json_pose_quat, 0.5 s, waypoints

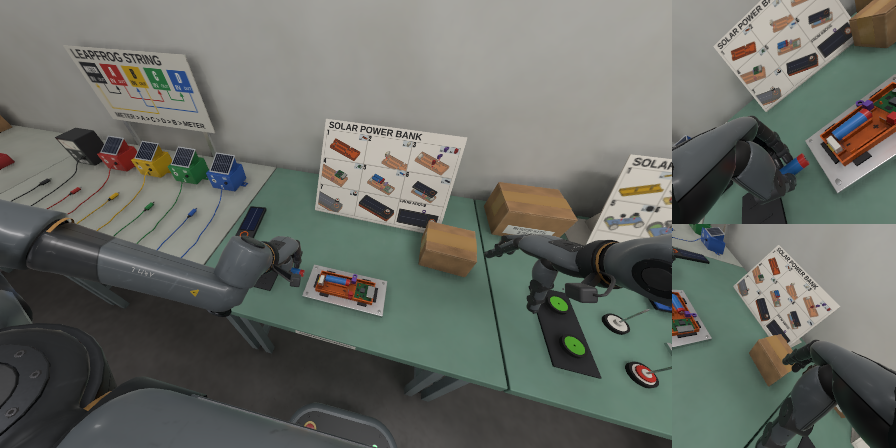R 437 -270 183, 0 0 -100, 94 34 0, 96, tips 17 -13 122, 29 106 123, 6 107 125, -18 107 121. L 432 201 61, 2 0 -100, -100 4 -2, 12, tips 17 -31 123, 25 -60 125, 6 -60 124, -13 -42 57. Base. Camera 128 17 599, 66 14 -74, 21 -98 0
{"right": {"position": [0.437, -0.270, 0.183], "rotation": [0.001, 0.574, 0.819, 0.000], "gripper": 0.096, "thumb": [0.017, -0.013, 0.122], "index": [0.029, 0.106, 0.123], "middle": [0.006, 0.107, 0.125], "ring": [-0.018, 0.107, 0.121]}, "left": {"position": [0.432, 0.201, 0.061], "rotation": [0.009, -0.693, 0.721, -0.009], "gripper": 0.012, "thumb": [0.017, -0.031, 0.123], "index": [0.025, -0.060, 0.125], "middle": [0.006, -0.060, 0.124], "ring": [-0.013, -0.042, 0.057]}, "base": [0.000, 0.000, 0.000]}

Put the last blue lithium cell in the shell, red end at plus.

{"left": {"position": [0.429, 0.137, 0.063], "rotation": [0.031, -0.690, 0.723, -0.034], "gripper": 0.000, "thumb": [0.018, -0.042, 0.120], "index": [0.024, -0.054, 0.123], "middle": [0.006, -0.055, 0.122], "ring": [-0.013, -0.041, 0.057]}}
